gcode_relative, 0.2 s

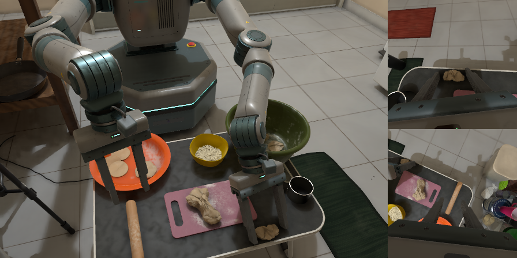R 862 -188 444, 21 6 -98, 26 -97 0, 56. L 947 124 277, 55 10 -83, 18 -98 0, 82. Camera 1256 -159 964, -71 20 -68, 27 96 1

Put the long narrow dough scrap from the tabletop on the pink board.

T2 G91 G1 X0.1 Y-0.3 Z0.1 A0.0 B0.0 C0.0 S43.1
